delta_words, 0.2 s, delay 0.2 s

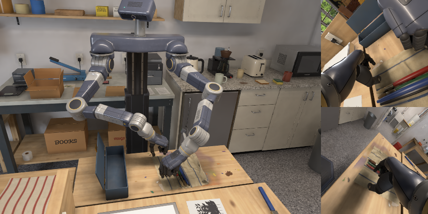R 29 725 942, 1 100 1, 96 -1 27, 26, tips 15 18 124, 15 76 125, 6 43 74, -10 40 66, -22 39 59. L 72 725 791, -1 100 0, 96 1 27, 26, tips 15 -19 124, 15 -75 126, 7 -44 74, -10 -40 66, -21 -39 60. Base. Camera 777, 2 44 90, 100 -5 0

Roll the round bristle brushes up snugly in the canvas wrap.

R left 2 down 28 tipaway 0 open 1t500500500i500499500m500500500r500500500l500500500 L left 2 down 27 near 1 open 1t500500500i500500500m500500500l501500500 B500500500
